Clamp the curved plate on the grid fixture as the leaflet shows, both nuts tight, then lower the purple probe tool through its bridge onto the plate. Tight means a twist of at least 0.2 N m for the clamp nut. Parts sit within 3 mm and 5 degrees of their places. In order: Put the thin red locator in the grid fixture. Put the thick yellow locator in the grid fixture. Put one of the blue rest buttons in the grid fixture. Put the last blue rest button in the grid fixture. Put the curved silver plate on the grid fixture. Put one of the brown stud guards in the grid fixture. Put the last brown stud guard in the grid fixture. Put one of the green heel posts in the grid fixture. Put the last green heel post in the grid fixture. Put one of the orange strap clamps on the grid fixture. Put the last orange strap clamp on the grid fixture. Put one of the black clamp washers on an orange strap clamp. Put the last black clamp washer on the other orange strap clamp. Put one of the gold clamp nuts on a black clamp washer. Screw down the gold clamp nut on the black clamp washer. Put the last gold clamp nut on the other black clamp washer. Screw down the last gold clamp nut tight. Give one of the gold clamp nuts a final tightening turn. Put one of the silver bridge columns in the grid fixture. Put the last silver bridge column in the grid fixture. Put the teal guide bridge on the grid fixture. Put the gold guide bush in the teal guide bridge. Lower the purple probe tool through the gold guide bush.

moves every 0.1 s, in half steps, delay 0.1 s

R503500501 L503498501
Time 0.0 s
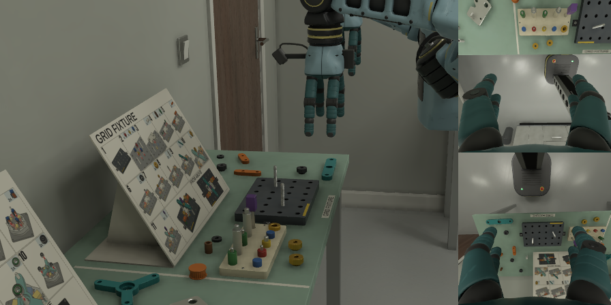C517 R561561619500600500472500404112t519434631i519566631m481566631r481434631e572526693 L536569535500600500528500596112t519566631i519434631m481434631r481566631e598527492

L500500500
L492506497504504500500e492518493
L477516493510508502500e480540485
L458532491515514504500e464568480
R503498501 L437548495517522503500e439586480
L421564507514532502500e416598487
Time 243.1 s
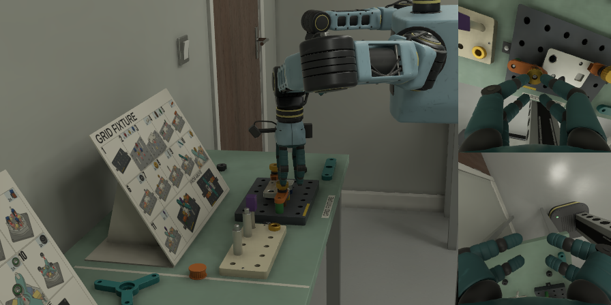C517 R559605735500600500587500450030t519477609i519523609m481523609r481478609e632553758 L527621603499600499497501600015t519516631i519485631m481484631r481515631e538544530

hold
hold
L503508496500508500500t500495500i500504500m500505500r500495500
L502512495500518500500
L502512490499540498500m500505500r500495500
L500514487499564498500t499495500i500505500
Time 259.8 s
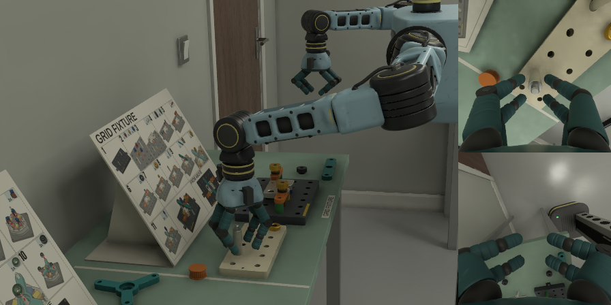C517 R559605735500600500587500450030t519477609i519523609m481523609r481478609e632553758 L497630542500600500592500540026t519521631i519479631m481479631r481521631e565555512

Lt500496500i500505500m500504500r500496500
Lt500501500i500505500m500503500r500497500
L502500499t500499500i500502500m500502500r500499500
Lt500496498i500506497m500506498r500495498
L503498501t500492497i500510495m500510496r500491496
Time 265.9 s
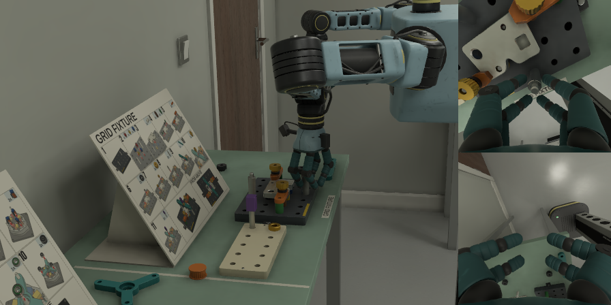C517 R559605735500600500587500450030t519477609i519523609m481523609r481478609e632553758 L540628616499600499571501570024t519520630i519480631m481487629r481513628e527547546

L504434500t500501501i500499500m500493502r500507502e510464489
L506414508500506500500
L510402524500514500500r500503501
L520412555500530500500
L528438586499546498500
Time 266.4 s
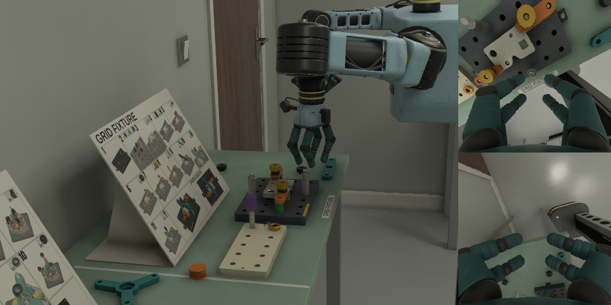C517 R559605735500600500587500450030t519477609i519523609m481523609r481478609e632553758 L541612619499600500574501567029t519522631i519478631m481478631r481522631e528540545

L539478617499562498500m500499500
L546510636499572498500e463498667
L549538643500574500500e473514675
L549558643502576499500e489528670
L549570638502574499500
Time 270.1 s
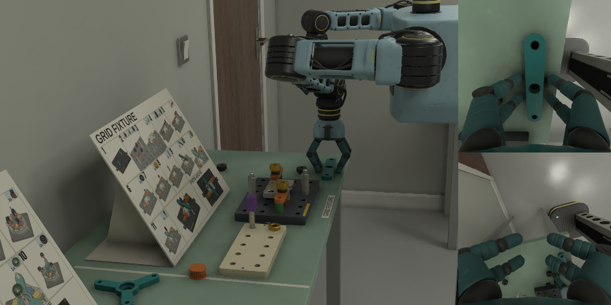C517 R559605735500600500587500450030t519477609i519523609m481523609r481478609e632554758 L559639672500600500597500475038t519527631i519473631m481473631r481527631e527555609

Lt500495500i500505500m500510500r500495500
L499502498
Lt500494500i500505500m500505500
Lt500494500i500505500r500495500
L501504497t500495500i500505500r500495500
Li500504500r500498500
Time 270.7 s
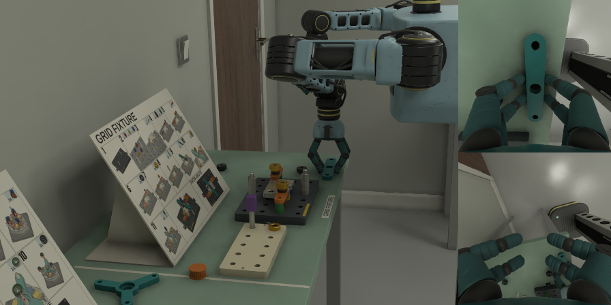C517 R559605736500600500587500450030t519477609i519523609m481523609r481478609e632554758 L559639672500600500597500475028t519522631i519478631m481479631r481522631e527555608

Lt500494498i500508497m500510497r500493497
L499504498t500489496i500517494m500519493r500484494
Lt500485494i500523490m500524490r500478491
L501500497i500522491
L501488497500498500500
L498474492500494500500
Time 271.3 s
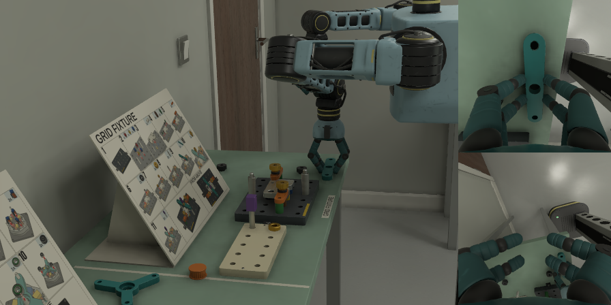C517 R559605736500600500587500450030t519477609i519523609m481523609r481478609e632554758 L559639672500600500597500475022t519519630i519481630m481481630r481520630e527555608

L485458474501476502500
L468450451501452502500
L448444425500426500500
L434440405500406500500
L425440392500392500500
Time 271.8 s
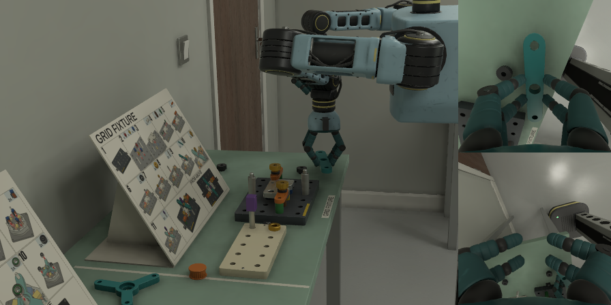C517 R559605736500600499587500450030t519477609i519523609m481523609r481478609e632554758 L553630664500600500600500504022t519519630i519481630m481481630r481520630e524550601

L422440384498386501500
L421442383497384499500e496458362
L421446383497384499500e508462365
L422450384498384501500e519468364
L422456384498384501500e529476366
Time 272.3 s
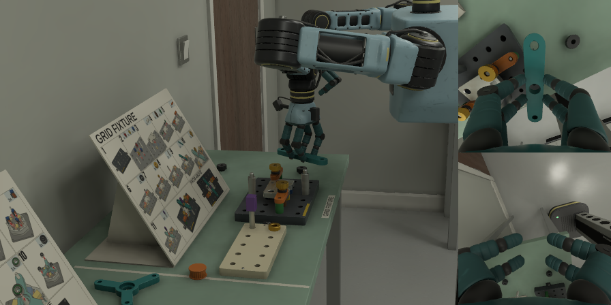C517 R559605736500600499587500450030t519477609i519523609m481523609r481478609e633553758 L537619641500600500567500574022t519519630i519481630m481481630r481520630e521541573

L426464389500390500500e536486381
L432474400500400500500
L448492421498422501500
L464508444497444499500
L480516468
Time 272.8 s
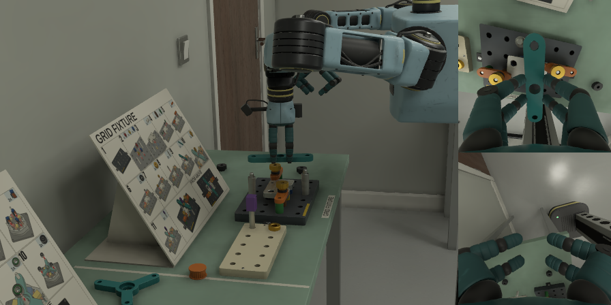C517 R559605735500600500587500450030t519477609i519523609m481523609r481478609e633553758 L523614621499600500504500600022t519519630i519481630m481481630r481520630e527538548

L490518485498486501500
L497514495
L501512497
hold
hold
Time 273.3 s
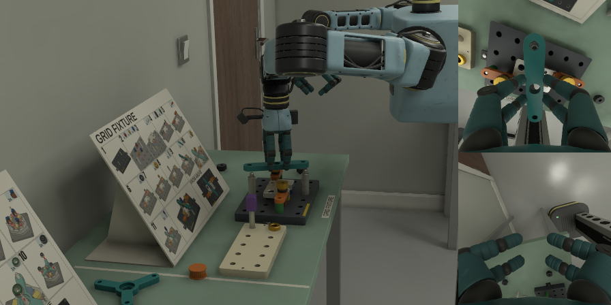C517 R559605735500600500587500450030t519477609i519523609m481523609r481478609e632553758 L521617619499600499495501600022t519519630i519481630m481481630r481520630e528540546

hold
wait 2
L505500497
L510504497500502500500
L510508497
L506512499
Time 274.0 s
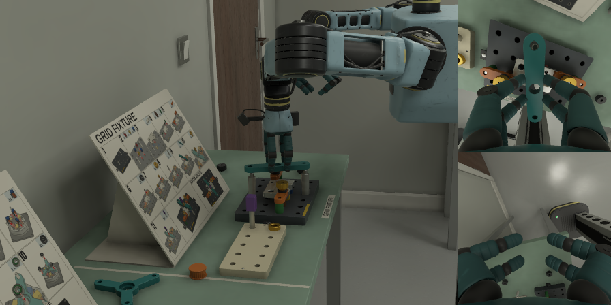C517 R559605735500600500587500450030t519477609i519523609m481523609r481478609e632553758 L521618619499600499495501600022t519519630i519481630m481481630r481520630e528540546

L504510498
L502508499
hold
hold
hold
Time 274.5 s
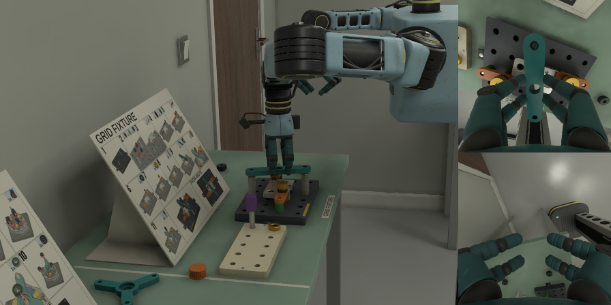C517 R559605735500600500587500450030t519477609i519523609m481523609r481478609e632553758 L522620619499600499496501600022t519519630i519481630m481481630r481520630e527541546

L501506497
L501510497
hold
L502504499
hold
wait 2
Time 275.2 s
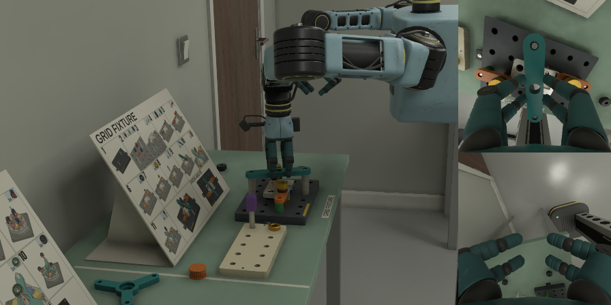C517 R559605735500600500587500450030t519477609i519523609m481523609r481478609e632553758 L522621619500600499496501600023t519519631i519480631m481481631r481520630e527542547

Lt500493498i500511496m500512496r500489496
Lt500501500i500499500m500501500r500501500
L501498497t500502500i500498500m500498500r500502500
L501496497t500504500i500496500m500496500r500504500
L501488497m500496500r500504500
L502480499
L502474499t500502500i500498500m500497500
L502474499t500502500
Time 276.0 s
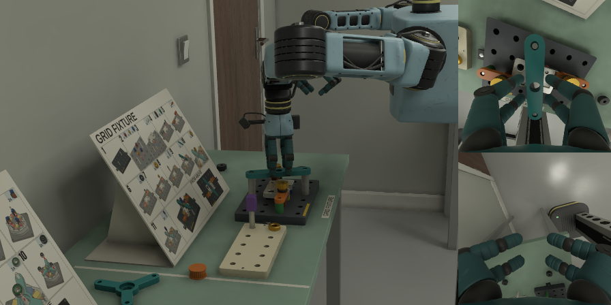C517 R559605735500600500587500450030t519477609i519523609m481523609r481478609e632553758 L522619619499600499495501600032t519524631i519476631m481476631r481525631e527541546

Li500498500
hold
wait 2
Lt500501500m500499500r500501500
Lt500506502i500494502m500494502r500507502
Lt500519504i500481504m500481504r500519504
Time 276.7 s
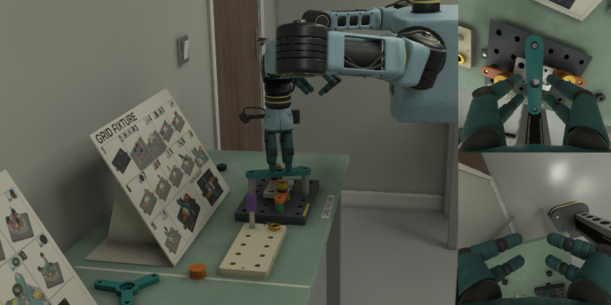C517 R559605735500600500587500450030t519477609i519523609m481523609r481478609e632553758 L522616619499600499495501600036t519526631i519474631m481474631r481525631e528540546

Lt500529502i500469502m500468502r500532502
Lt500529498i500467498m500467498r500533498
Lt500522497i500476497m500476497r500524497
Lm500487497
hold
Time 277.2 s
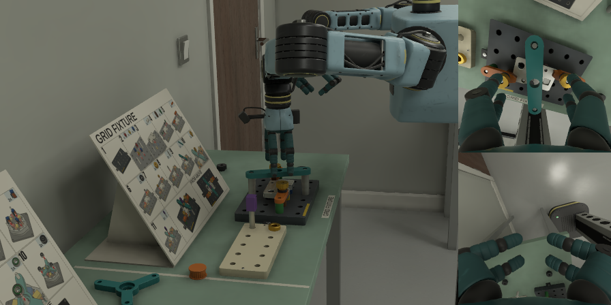C517 R559605735500600500587500450030t519477609i519523609m481523609r481478609e632553758 L522616619499600499495501600105t519561632i519439632m481439633r481561632e528540546

hold
L506490490500504500500t500494500i500506500m500505500r500494500
L513482480500510500500t500488500i500512500m500512500r500488500
L524480462502520499500
L533486444501530497500t500490499i500510499m500510499r500490499
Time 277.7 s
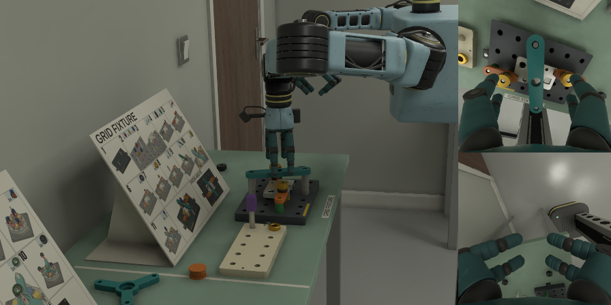C517 R559605736500600500587500450030t519477609i519523609m481523609r481478609e632553758 L522615618499600499498501600104t519559632i519440632m481439632r481560632e529540544

L538496422501542497500t500490499i500510499m500510499r500490499
L537504402498554496500t500489496i500511498m500511498r500489498e567520410
L529514390498560496500t500488488i500512491m500512491r500488491
L518520385497566495500t500483482i500515485m500515485r500485485
L502528384497566495500t500486485i500515483m500515483r500484483
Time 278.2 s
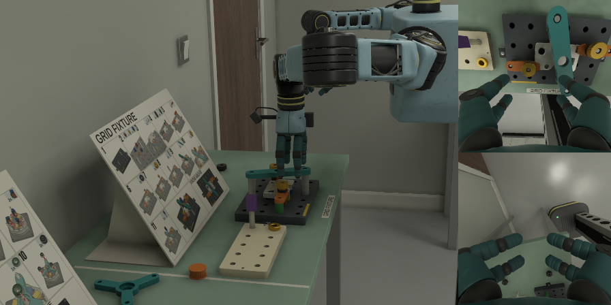C517 R559605735500600500587500450030t519477609i519523609m481523609r481478609e633553758 L528614602501600500527500596069t519541627i519457629m481457629r481543629e540543528

L485534385496566497500t500490490i500512487m500512487r500488487
L469540390496564497500t500497496i500508491m500508491r500492491
L459542397496560497500t500498497i500503496m500503496r500497496
L456544413496552497500t500499499i500502498m500502498r500498498
L456544428495542498500t500498499i500503499m500503499r500497499
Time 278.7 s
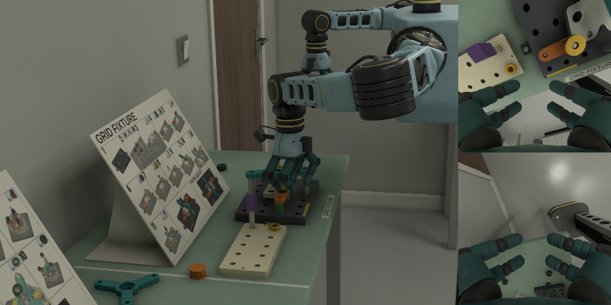C517 R559605735500600500587500450030t519477609i519523609m481523609r481478609e632553758 L525621580503600499567499574036t519526610i519474611m481474611r481526611e559553514

L465542450496528500500t500499500i500501500m500501500r500499500
L475538467496518502500t499500500i500500499m500500499r500500499
L488530484498510501500t500501500
L496524491
L501516497
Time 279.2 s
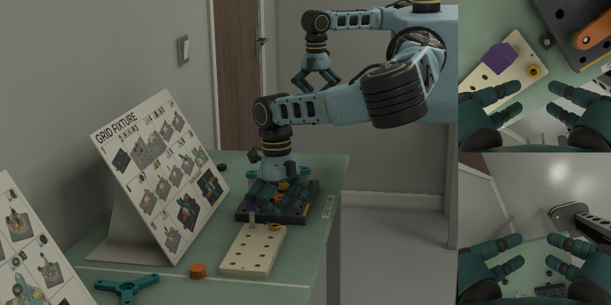C517 R559605735500600500587500450030t519477609i519523609m481523609r481478609e632553758 L518630570503600496581500559034t518525609i519475610m481475610r481525610e561555513

L502512499
L502508499
hold
L502502499
hold
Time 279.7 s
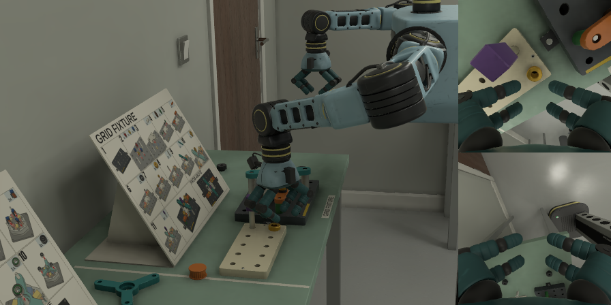C517 R559605735500600500587500450030t519477609i519523609m481523609r481478609e632553758 L518632569503600496581500558034t519525609i519475609m481475609r481525609e561555513

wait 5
L503500501
hold
hold
hold
L502516499
L502530499
L502536499500498500500
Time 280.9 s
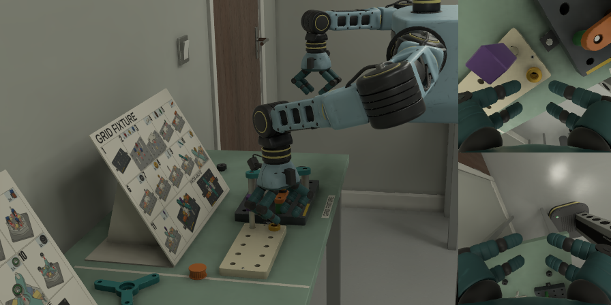C517 R559605735500600500587500450030t519477609i519523609m481523609r481478609e632553758 L518634570503600496581500558034t519525609i519475609m481475609r481525609e560555513

L502530499
L502520499
hold
hold
hold
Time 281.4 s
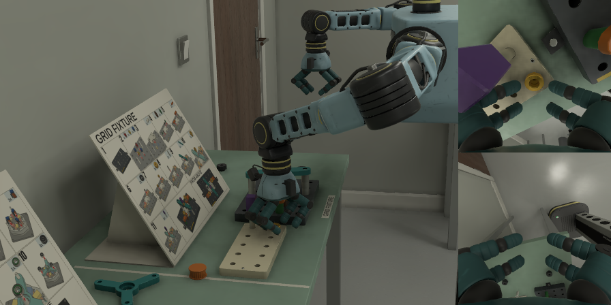C517 R559605735500600500587500450030t519477609i519523609m481523609r481478609e632553758 L518639569503600496581500559034t519525609i519475609m481475609r481525609e558555514

hold
Lt500488500i500512500m500512500r500488500
L500500500
Lt500488500i500512500m500512500r500488500
Lt500499498i500502498m500502498r500498498
Lt500499497i500503496m500501497r500499497
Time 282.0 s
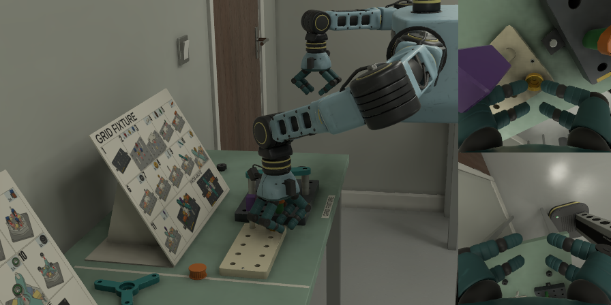C517 R559605735500600500587500450030t519477609i519523609m481523609r481478609e632553758 L518639570503600496581500559015t519515610i519484610m481487609r481513609e558555514

L501504497
Lt500496499i500505498m500504499r500496499
Lr500496499
Li500506498m500503499
hold
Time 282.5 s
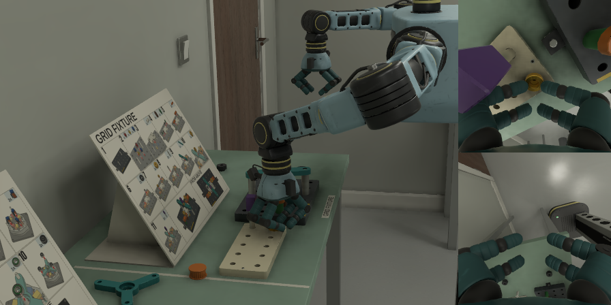C517 R559605735500600500587500450030t519477609i519523609m481523609r481478609e632553758 L518639570503600496581500559015t519515609i519484609m481489607r481511607e558555514

hold
L501500497
L501494497
L502488499
L502480499
L503474501
L505466502
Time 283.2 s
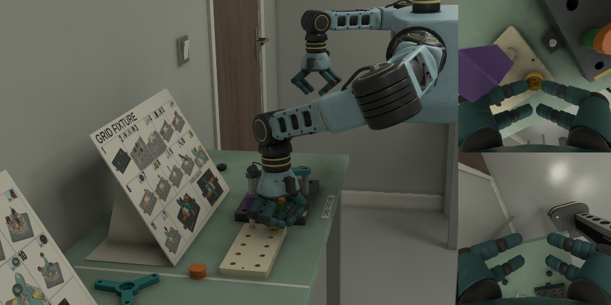C517 R559605735500600500587500450030t519477609i519523609m481523609r481478609e632553758 L518637569503600496581500559015t519515610i519484609m481490606r481510606e559555514

L511456508500502500500
L529440528500508500500
L548428554500514500500
L562422588500520500500
L563426616500524500500
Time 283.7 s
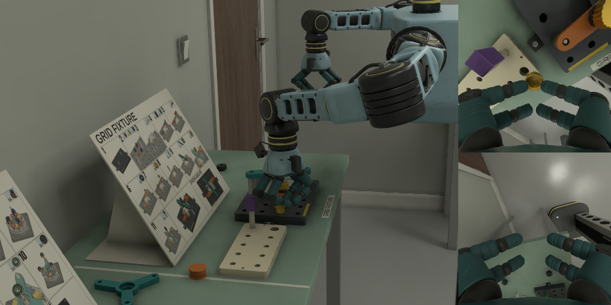C517 R559605735500600500587500450030t519477609i519523609m481523609r481478609e632553758 L523626575502600496584500555015t519515610i519484609m481490606r481510606e561555513

L545436638500528500500
L520448648499530498500
L492462644501530497500
L472476631501526497500
L466490601504520498500
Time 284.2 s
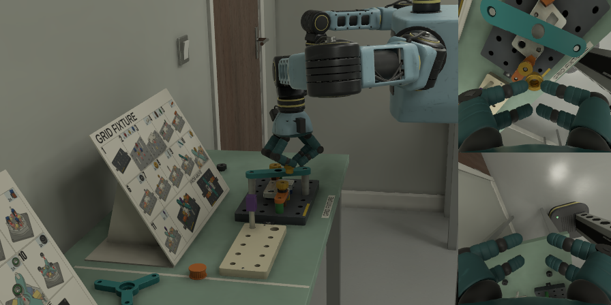C517 R559605735500600500587500450030t519477609i519523609m481523609r481478609e632553758 L528614602502600494593501538015t519515610i519484609m481490606r481510606e539546528

L471502569504514500500
L482512537
L491516518503504501500
L497516504
L500512500
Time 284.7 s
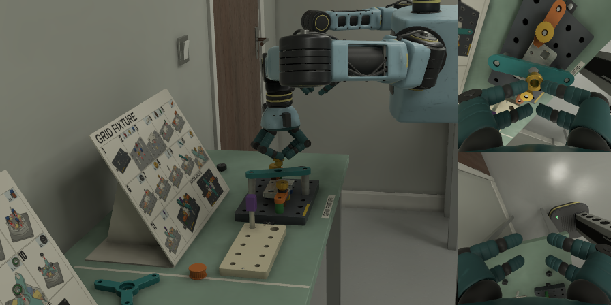C517 R559605735500600500587500450030t519477609i519523609m481523609r481478609e633553758 L523615614502600495595500530015t519515610i519484609m481490606r481510606e529544542

hold
hold
hold
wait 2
L501504497
L501510497
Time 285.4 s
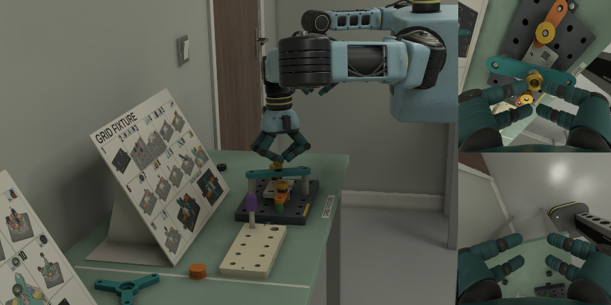C517 R559605735500600500587500450030t519477609i519523609m481523609r481478609e632553758 L523617614502600495595500530015t519515610i519484609m481490606r481510606e529545542

L501514497
L502514499
L502512499
L502510499
hold
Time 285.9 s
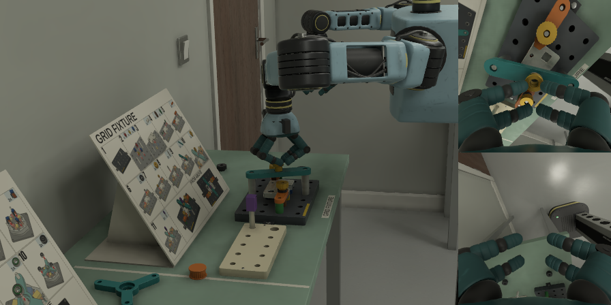C517 R559605736500600500587500450030t519477609i519523609m481523609r481478609e632553758 L523619614502600495595500530015t519514609i519484610m481490606r481510606e529546543

hold
hold
hold
L501506497
L501510497
L501510497
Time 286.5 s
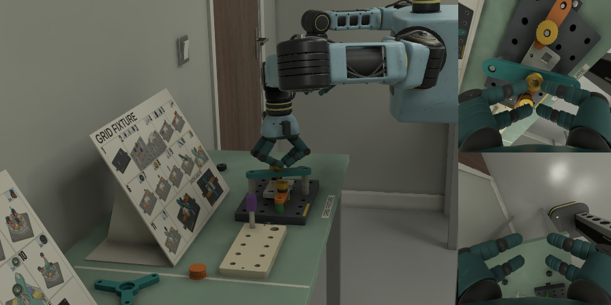C517 R559605735500600500587500450030t519477609i519523609m481523609r481478609e632553758 L523620614502600495595500530015t519515609i519484609m481490606r481510606e528546543

L502506499
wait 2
L502502499t500498499i500503498
Lt500501500i500501500
Lt500502500i500498500m500498500r500502500
L501500497t500505500i500495500m500495500r500505500
L503486496t500511501i500489501m500488502r500512502
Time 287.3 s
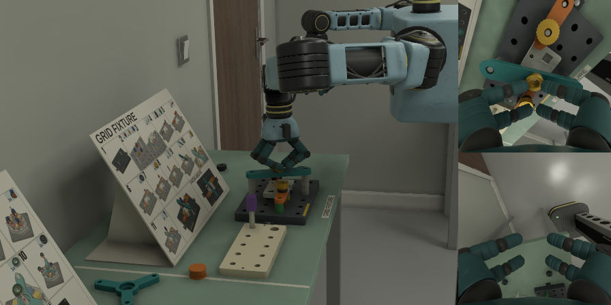C517 R559605735500600500587500450030t519477609i519523609m481523609r481478609e632553758 L523622614502600495595500530015t519516609i519484609m481490606r481510606e528547543

L501470493500496500500t500508500m500488502r500512502
L494458474500482500500i500495500m500491502r500509502e518480473
L484458448503464501500m500495502r500505502
L470466415503438501500r500503501
L460478386504418503500i500501500
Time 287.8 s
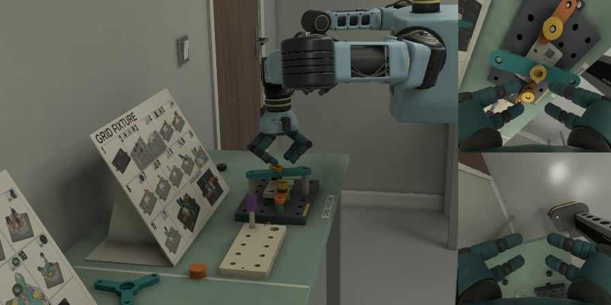C517 R559605736500600500587500450030t519477609i519523609m481523609r481478609e633553758 L522616611502600496593500538034t519525610i519475610m481477608r481523609e531545539

L454492367504404503500
L451502362502400504500m500499500
L456510372502406504500
L462518389499420503500
L474524419499442503500
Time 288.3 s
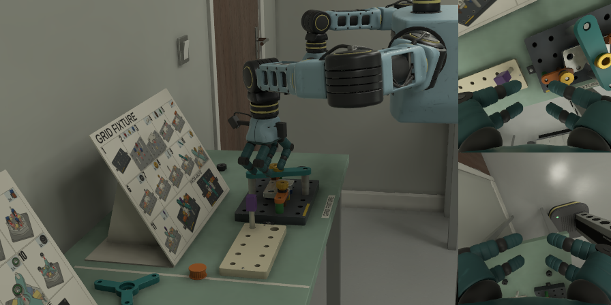C517 R559605735500600500587500450030t519477609i519523609m481523609r481478609e633553758 L512614587501600501553499585034t519525609i519475610m481475609r481524609e549550520

L484526448498462501500
L491526473498480501500
L497520488
L500514496
L502510499
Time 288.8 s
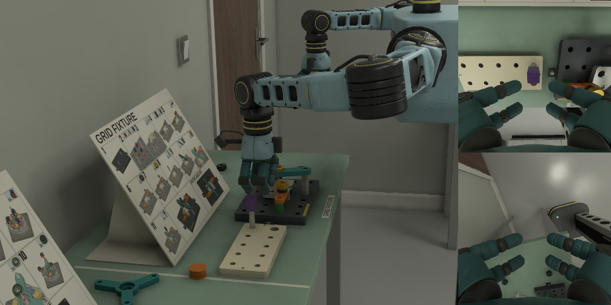C517 R559605735500600500587500450030t519477609i519523609m481523609r481478609e632553758 L508619576501600501527499596033t519525609i519475610m481475609r481524609e555552516

hold
hold
hold
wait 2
L502502499t500499499i500501499m500502499r500498499
L502506499499500503500t500497499i500504498m500505498r500495498
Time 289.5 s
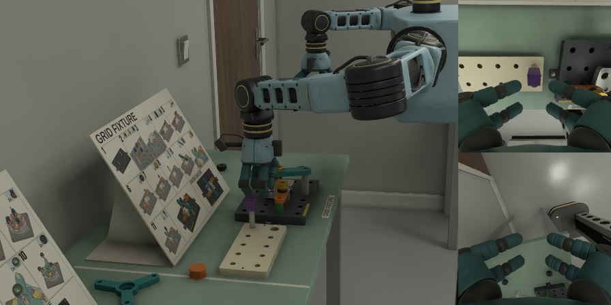C517 R559605735500600500587500450030t519477609i519523609m481523609r481478609e632553758 L508620576500600500527500596033t519525609i519475610m481475609r481524609e555553516

L501522497t500499499i500501499m500502499r500498499
L502534499t500497499i500504498m500504499r500496499
L502536499t500499500i500500501m500499501r500501501
L502530499t500500501m500499501
L502518499i500499501
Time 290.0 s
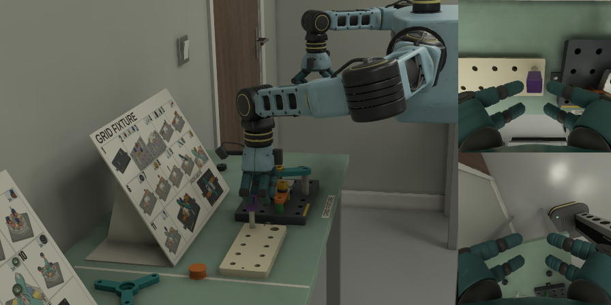C517 R559605735500600500587500450030t519477609i519523609m481523609r481478609e632553758 L508626575500600500527500596028t519522608i519478608m481479608r481521608e554553516

hold
hold
hold
hold
L502502499t500490500i500505500m500510500r500495500
L502504499
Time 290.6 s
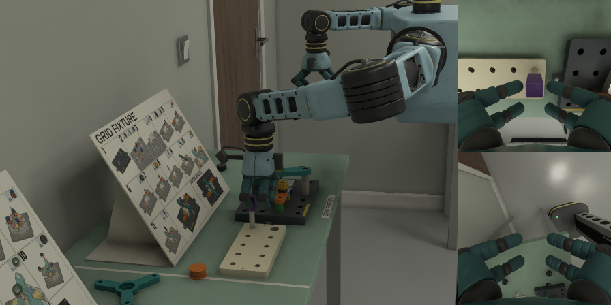C517 R559605735500600500587500450030t519477609i519523609m481523609r481478609e632553758 L508627575499600500527500596028t519522609i519478609m481478609r481522609e554554517

Lt500495500i500505500m500505500
Lt500497500i500505500m500504500r500495500
Lt500500499i500499500m500502500r500495500
Li500500499m500501500r500498500
Lt500498499i500503498m500502499r500499499
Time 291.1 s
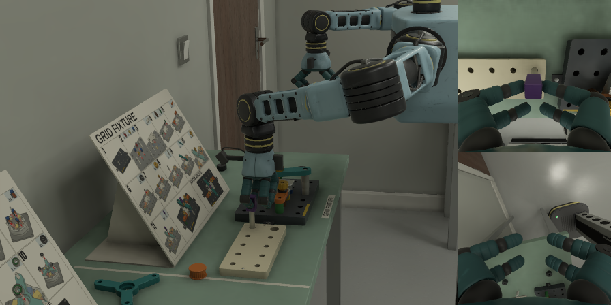C517 R559605735500600500587500450030t519477609i519523609m481523609r481478609e632553758 L508628575499600500527500596017t519515609i519482610m481487609r481515609e554554517

L502498499t500496498i500507496m500504497r500498497
L502486499t500495498i500508496m500505496r500496497
L502472499
L502456504m500503499r500497499
L508444512i500507496
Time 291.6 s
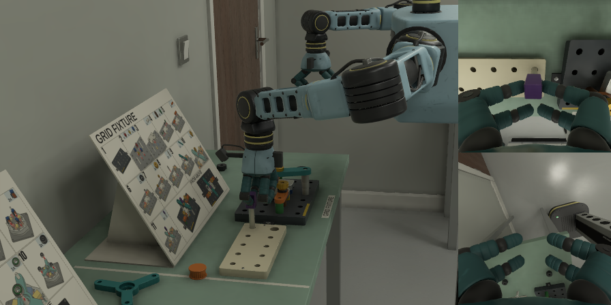C517 R559605735500600500587500450030t519477609i519523609m481523609r481478609e632553758 L508626575499600500527500596015t519514609i519483609m481492605r481511606e554554516

L518426538e486480509
L530416566e468470522
L542414595e447460537
L549422616e431454551
L556432630e419450570
